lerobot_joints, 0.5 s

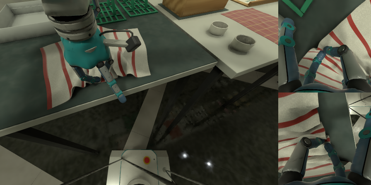R joints 76 2 -84 84 66 -79 -35, 342 103 12, 11 5 -99, -69 73 -4, 4, tips 0 -10 123, 95 0 110, 0 8 122, -96 0 108. L joints 75 33 -76 66 -98 79 -22, 562 171 52, 3 1 -100, 34 -94 0, 0, tips 0 6 120, 77 0 121, 0 -6 120, -76 0 122. Torso joints 495. Base. Head 0 56. Camera 147 0 226, 56 0 -83, 0 -100 0
{"right_j1.pos": 76.1, "right_j2.pos": 1.8, "right_j3.pos": -83.7, "right_j4.pos": 83.6, "right_j5.pos": 65.8, "right_j6.pos": -79.4, "right_j7.pos": -34.9, "right_grip.pos": 3, "right_thumb_x.pos": 0.0, "right_thumb_y.pos": -9.5, "right_thumb_z.pos": 123.0, "right_index_x.pos": 95.0, "right_index_y.pos": 0.0, "right_index_z.pos": 109.7, "right_middle_x.pos": 0.0, "right_middle_y.pos": 8.2, "right_middle_z.pos": 122.4, "right_ring_x.pos": -95.7, "right_ring_y.pos": 0.0, "right_ring_z.pos": 108.4, "left_j1.pos": 75.2, "left_j2.pos": 33.2, "left_j3.pos": -76.5, "left_j4.pos": 65.9, "left_j5.pos": -97.5, "left_j6.pos": 78.5, "left_j7.pos": -22.4, "left_grip.pos": 0, "left_thumb_x.pos": 0.0, "left_thumb_y.pos": 5.9, "left_thumb_z.pos": 120.3, "left_index_x.pos": 77.4, "left_index_y.pos": 0.0, "left_index_z.pos": 121.4, "left_middle_x.pos": 0.0, "left_middle_y.pos": -5.6, "left_middle_z.pos": 119.8, "left_ring_x.pos": -76.0, "left_ring_y.pos": 0.0, "left_ring_z.pos": 121.6, "t1.pos": 495.1, "forward.pos": 0.0, "left.pos": 0.0, "turn_left.pos": 0.0, "pan.pos": 0.1, "tilt.pos": 56.0}

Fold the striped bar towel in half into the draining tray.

{"right_j1.pos": 76.0, "right_j2.pos": 1.7, "right_j3.pos": -83.8, "right_j4.pos": 83.4, "right_j5.pos": 65.7, "right_j6.pos": -79.3, "right_j7.pos": -35.0, "right_grip.pos": 5, "right_thumb_x.pos": 0.0, "right_thumb_y.pos": -8.6, "right_thumb_z.pos": 123.0, "right_index_x.pos": 96.6, "right_index_y.pos": 0.0, "right_index_z.pos": 108.7, "right_middle_x.pos": 0.0, "right_middle_y.pos": 11.2, "right_middle_z.pos": 124.4, "right_ring_x.pos": -96.1, "right_ring_y.pos": 0.0, "right_ring_z.pos": 108.0, "left_j1.pos": 76.5, "left_j2.pos": 36.0, "left_j3.pos": -76.1, "left_j4.pos": 71.3, "left_j5.pos": -97.6, "left_j6.pos": 80.0, "left_j7.pos": -19.5, "left_grip.pos": 0, "left_thumb_x.pos": 0.0, "left_thumb_y.pos": -14.5, "left_thumb_z.pos": 104.2, "left_index_x.pos": 77.0, "left_index_y.pos": 0.0, "left_index_z.pos": 121.6, "left_middle_x.pos": 0.0, "left_middle_y.pos": 23.3, "left_middle_z.pos": 92.8, "left_ring_x.pos": -76.5, "left_ring_y.pos": 0.0, "left_ring_z.pos": 121.4, "t1.pos": 495.0, "forward.pos": 0.0, "left.pos": 0.0, "turn_left.pos": 0.0, "pan.pos": 0.1, "tilt.pos": 56.0}
